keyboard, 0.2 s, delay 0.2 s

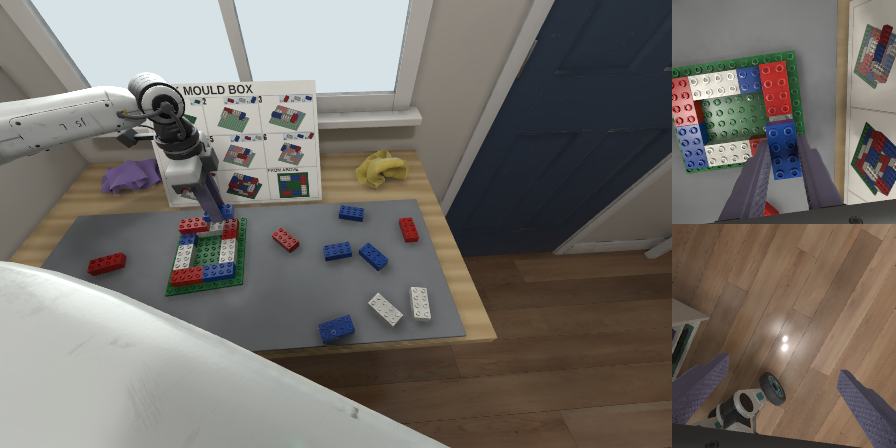R 539 410 -77, 0 100 0, 39 0 -92, 128. L -276 447 401, 0 100 0, -18 0 98, 30. Base. Head 22 51. Camera 531, 0 78 63, 100 0 0

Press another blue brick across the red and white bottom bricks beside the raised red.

L> a1 f9 x30
